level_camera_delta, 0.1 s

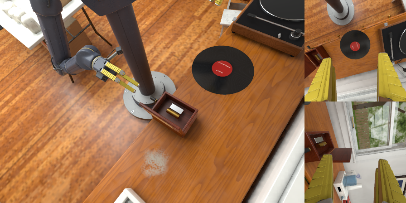R -167 545 340, 79 0 -61, -16 -96 -21, 110. L 204 427 600, 0 100 0, 80 0 60, 110. Camera 790, -14 89 43, 99 15 0

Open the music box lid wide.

R495501504499500500501 L500500500500500500500
